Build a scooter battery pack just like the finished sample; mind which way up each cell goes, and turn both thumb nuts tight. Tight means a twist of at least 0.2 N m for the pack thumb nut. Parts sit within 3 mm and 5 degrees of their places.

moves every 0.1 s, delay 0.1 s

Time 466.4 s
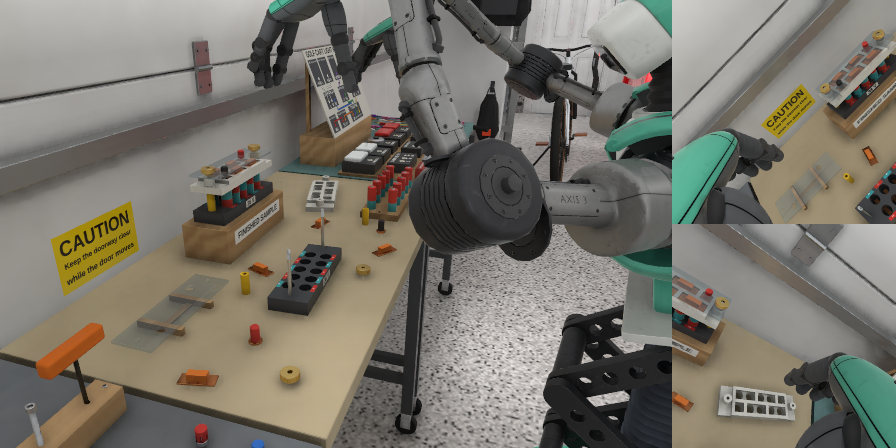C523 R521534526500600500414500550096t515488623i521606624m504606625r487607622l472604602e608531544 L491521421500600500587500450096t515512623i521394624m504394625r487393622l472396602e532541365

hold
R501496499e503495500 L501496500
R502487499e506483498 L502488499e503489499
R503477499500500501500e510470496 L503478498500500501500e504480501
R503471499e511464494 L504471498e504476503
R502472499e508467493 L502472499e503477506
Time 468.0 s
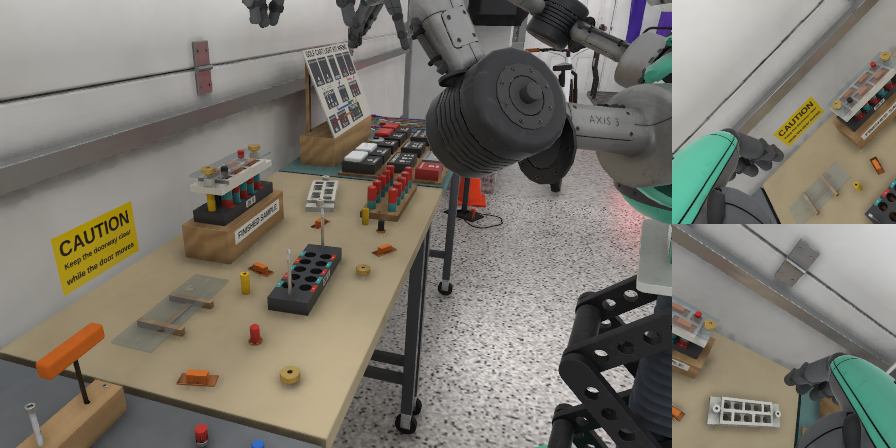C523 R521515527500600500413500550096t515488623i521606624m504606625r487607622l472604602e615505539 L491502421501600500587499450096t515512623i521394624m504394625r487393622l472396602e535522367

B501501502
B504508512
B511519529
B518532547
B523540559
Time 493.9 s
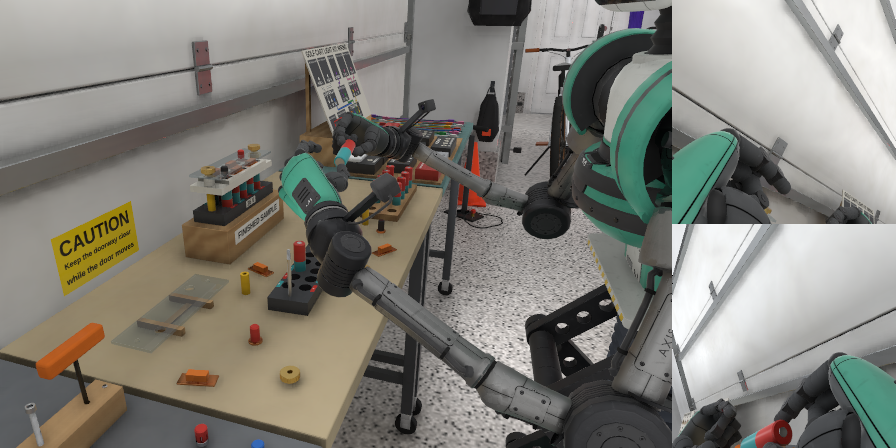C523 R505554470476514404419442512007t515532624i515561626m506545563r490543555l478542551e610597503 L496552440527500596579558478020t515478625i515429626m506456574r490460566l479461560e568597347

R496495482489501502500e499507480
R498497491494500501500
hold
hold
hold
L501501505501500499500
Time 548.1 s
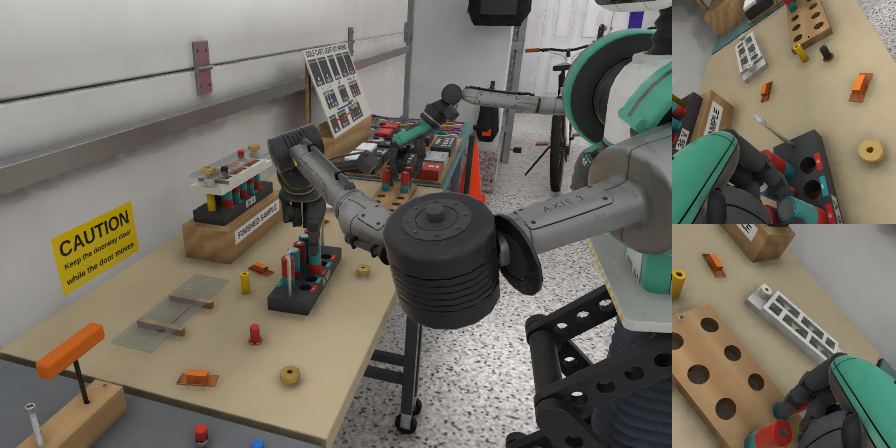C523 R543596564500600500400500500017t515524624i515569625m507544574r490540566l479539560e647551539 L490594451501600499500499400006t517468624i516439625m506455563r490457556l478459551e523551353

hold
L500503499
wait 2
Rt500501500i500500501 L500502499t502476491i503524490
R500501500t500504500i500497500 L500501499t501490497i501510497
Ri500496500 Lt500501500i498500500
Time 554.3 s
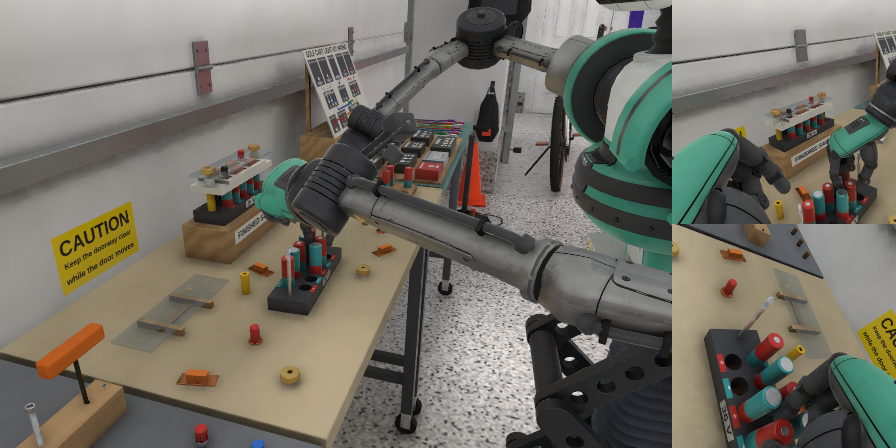C523 R493595458498600501413499450006t517533623i516562625m507545563r490543556l478541551e571513524 L493562406517576563568537437020t516477624i516429625m506457574r490460566l478461560e560538302

R500500501t500507498i500493498
R499499501t500499500i500501500
R499496500t500499500i499501500
R500487500t500499500i500502500
R501474501t500498500i500502500
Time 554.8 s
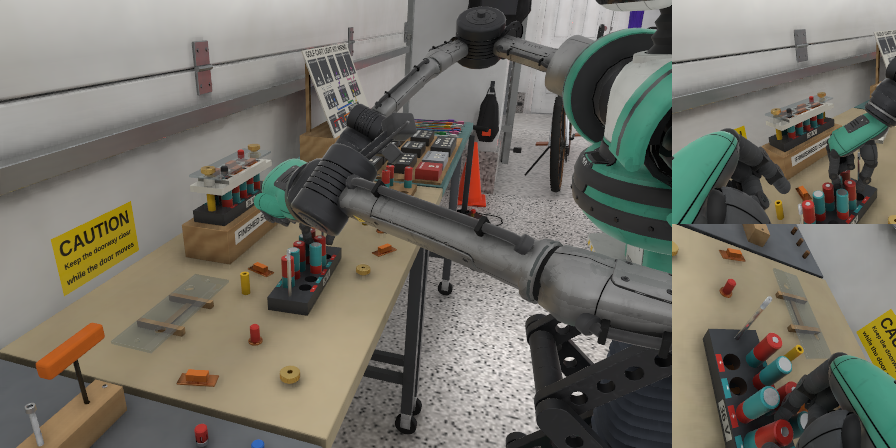C523 R492594459498600501413499450009t517530624i516564625m507545563r490543556l478541551e571513524 L493562406517576563568537437020t516477624i516429625m506457574r490460566l478461560e560538302

R503459506t500495500i500504500m500499502r500499501l500499501
R506454514t499494500m500499505r500497503l500499504
R511467531i499503500m500498507r500498506l500499503
R517487546m500499507l501499506
R520501556t499499501m499500506r500500503e539505527
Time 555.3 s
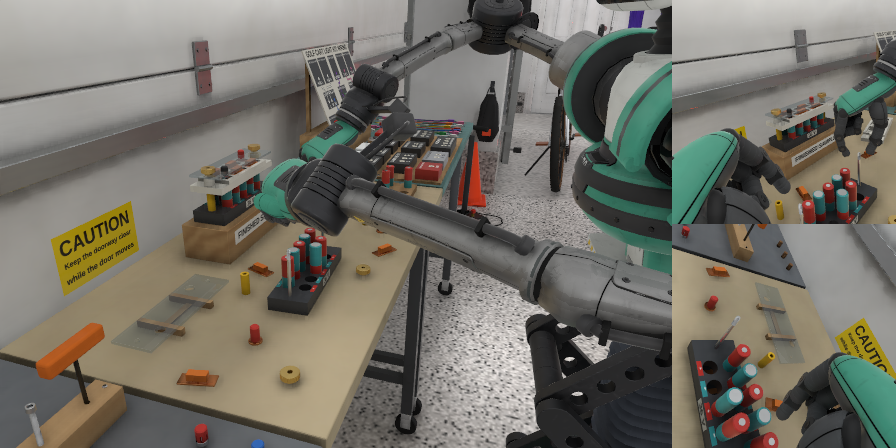C523 R495577467498600501413499450016t516525624i516569625m507543569r490540560l478540554e579507528 L493562406517576563568537437020t516477624i516429625m506457574r490460566l478461560e560538302

R521504558m499500502r500500502l501499504e539502522
R521505557500500499500m500500502r500500502e540507521
R521505557m500500502r500500502
R521505557r500500502l500500501
R521504557r500500502 L500500500
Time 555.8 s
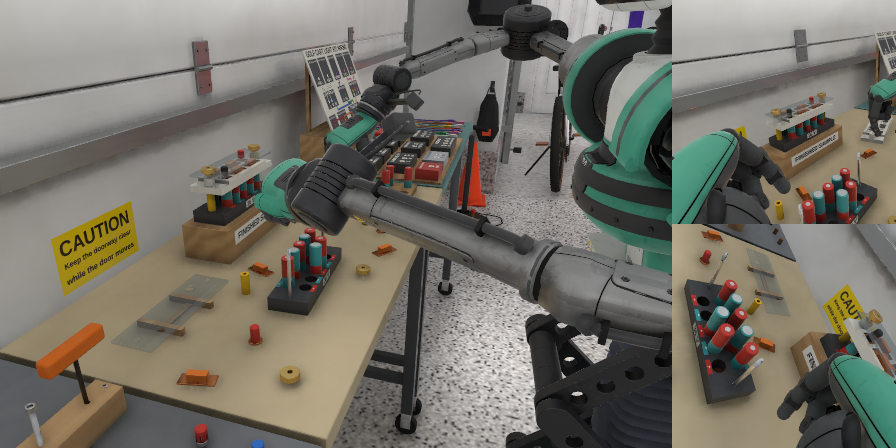C523 R506579495498600500413499450017t515524625i515569625m506543574r490540564l479539559e599511541 L493562406517576563568537437020t516477624i516429625m506457574r490460566l478461560e560538302

R520504557500500499500
R520504557
R520505556
R520505556
R519505556500500499500
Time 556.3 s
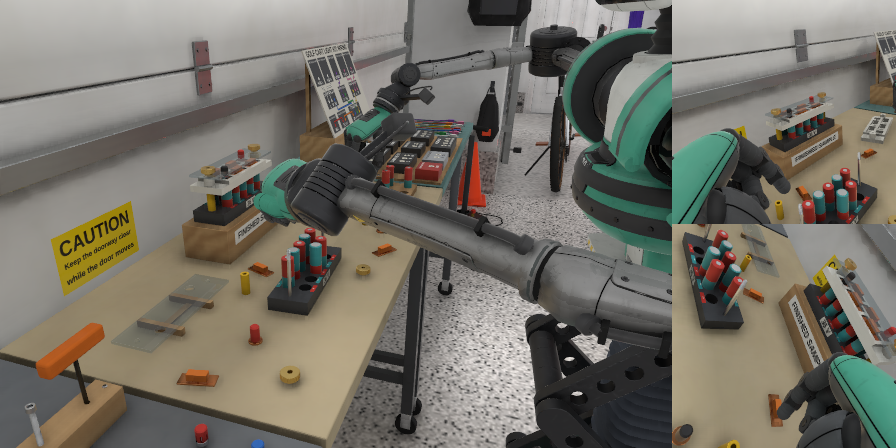C523 R516582523499600500413499450017t515524625i515569625m506543574r490540566l479539560e617521546 L492562406517576563568537437020t516477624i516429625m506457574r490460566l478461560e560538302

R520505556
R520505555
R520505555
R520504555
R521504554
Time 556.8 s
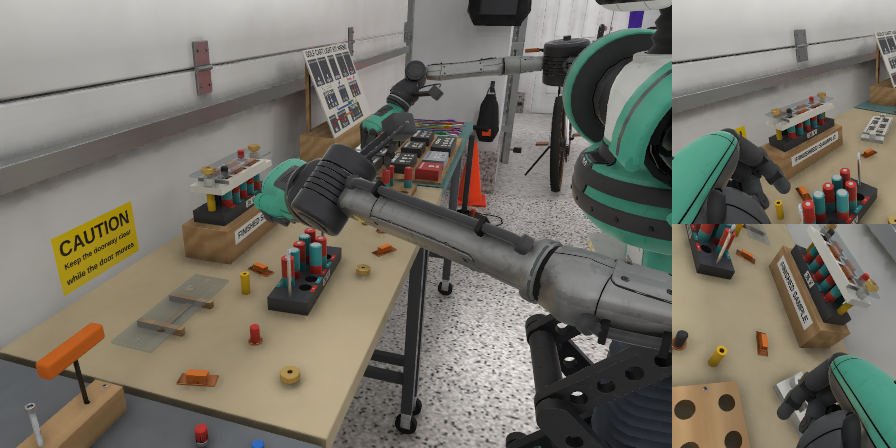C523 R526584551499600500413499450017t515524625i515569625m506543574r490540566l479539560e626526547 L493562406517576563568537437020t516477624i516429625m506457574r490460566l478461560e560538302

R518503545500500499500
R512502534
R506501518
hold
R500500500
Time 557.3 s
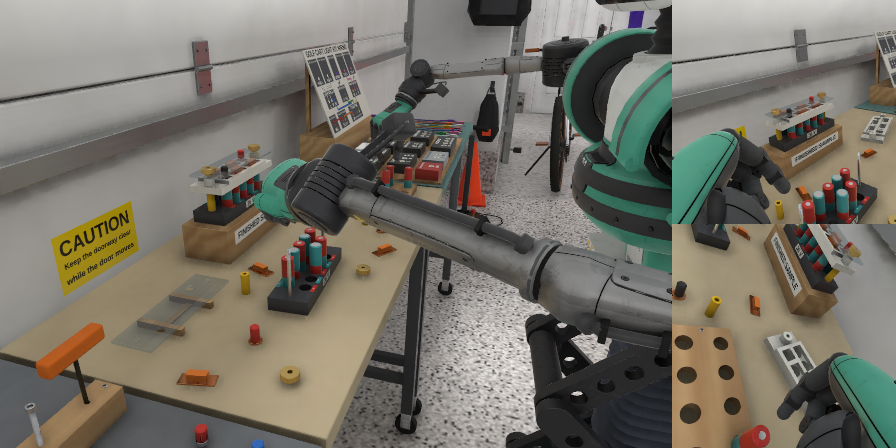C523 R533586569500600499413500450017t515524625i515569625m506543574r490540566l479539560e626527547 L492562406517576563568537437020t516477624i516429625m506457574r490460566l478461560e560538302

hold
hold
R499506499
R497512499
R497518498501499500500
R498519499
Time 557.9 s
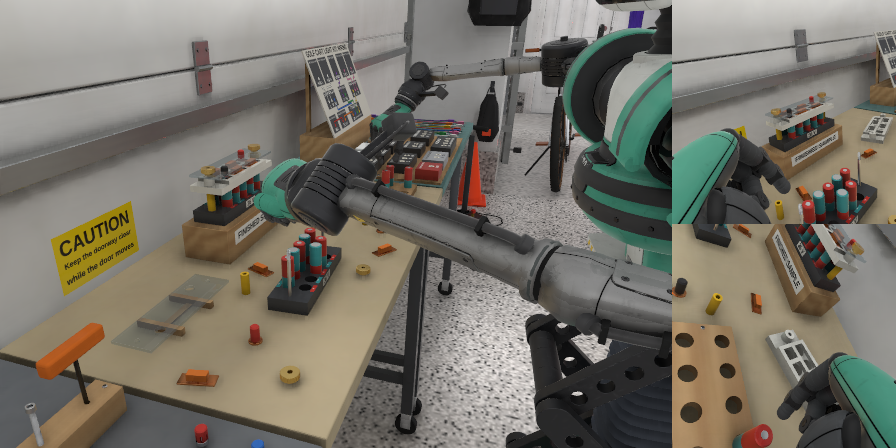C523 R532588568500600500413500450017t515524625i515569625m506543574r490540566l479539560e625526547 L493562406517576563568537437020t516477624i516429625m506457574r490460566l478461560e560538302

R499518499
R500515500
R500509500
R500503500
hold
